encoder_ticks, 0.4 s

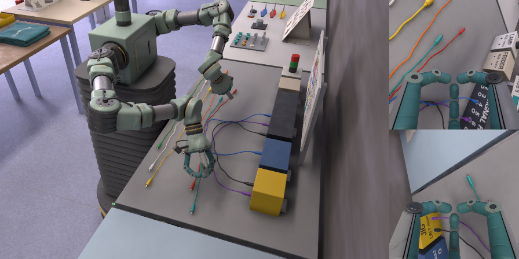R joints 98 62 -108 113 86 -108 -37, 529 -455 102, 39 -49 -78, -45 64 -63, 13, tips 0 -14 132, 12 7 132, -13 8 132. L joints 110 0 -120 101 132 -116 24, 475 86 104, 23 58 -78, 24 74 62, 13, tips 0 14 132, 13 -8 132, -13 -7 132. Torso joints 349. Base. Camera 733 -1167 896, -25 74 -62, 95 32 1
3167,2756,822,3334,3026,822,1627,13,0,-14,132,12,7,132,-13,8,132,3295,2049,678,3198,3547,729,2323,13,0,14,132,13,-8,132,-13,-7,132,349,0,0,2048

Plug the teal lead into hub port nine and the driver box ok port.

3150,2739,789,3289,3101,770,1779,13,0,-14,132,12,7,132,-12,7,132,3286,2093,622,3228,3606,800,2433,14,0,14,132,13,-8,133,-13,-8,133,349,0,0,2048
